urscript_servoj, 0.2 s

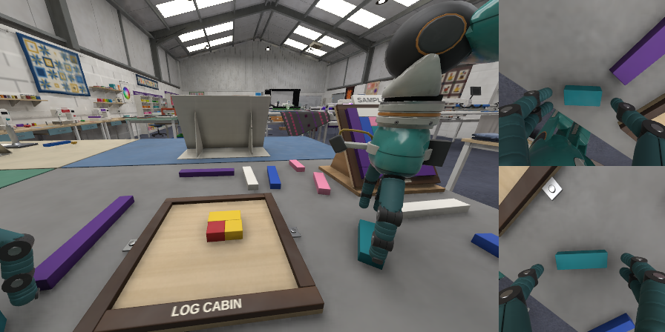R joints 92 58 -86 106 -88 75 -88, 440 -160 47, 0 0 -100, 91 -42 0, 114, tips 0 -66 146, 12 65 147, -12 65 147. L joints 68 98 -77 141 -90 64 21, 252 292 34, -9 -12 -99, 81 -59 0, 86, tips 0 52 145, 12 -51 147, -12 -51 147. Torso joints 480. Base. Camera 201 11 216, 94 11 -33, 11 -99 0
servoj([1.6022, 1.0132, -1.5029, 1.8539, -1.5393, 1.3148, -1.5363]) # right
rq_move(25) # right
set_thumb([0.000, -0.066, 0.146]) # right
set_index([0.012, 0.065, 0.147]) # right
set_middle([-0.012, 0.065, 0.147]) # right
servoj([1.1912, 1.7143, -1.3515, 2.4623, -1.5664, 1.1217, 0.3704]) # left
rq_move(82) # left
set_thumb([0.000, 0.052, 0.145]) # left
set_index([0.012, -0.051, 0.147]) # left
set_middle([-0.012, -0.051, 0.147]) # left
set_torso([0.480])
set_base([0.000, 0.000, 0.0000])

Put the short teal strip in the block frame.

rq_move(24) # right
servoj([1.1780, 1.7039, -1.3582, 2.4571, -1.5864, 1.1128, 0.3731]) # left
rq_move(81) # left
set_index([0.012, -0.051, 0.146]) # left
set_middle([-0.012, -0.051, 0.146]) # left
